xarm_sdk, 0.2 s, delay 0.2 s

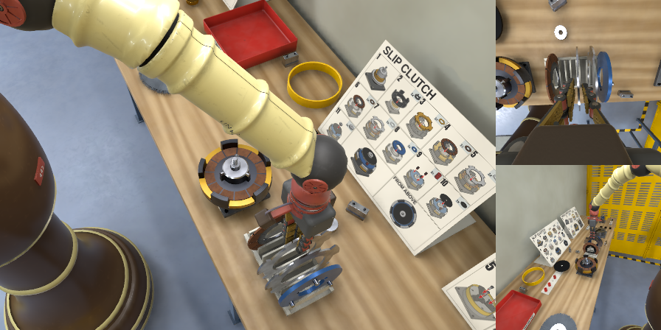R 738 -221 174, -1 -1 -100, 36 -93 0, 16. Base. Camera 609 -535 962, 5 53 -84, 99 -10 0
arm.set_servo_cartesian([738.0, -221.1, 174.1, 179.9, 0.6, 21.0])
arm.set_gripper_position(103)
base.move(0.0, 0.0, 0.0)

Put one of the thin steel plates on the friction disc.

arm.set_servo_cartesian([738.3, -221.0, 163.6, 179.8, 0.6, 21.0])
arm.set_gripper_position(101)
base.move(-0.2, -0.1, 0.0)
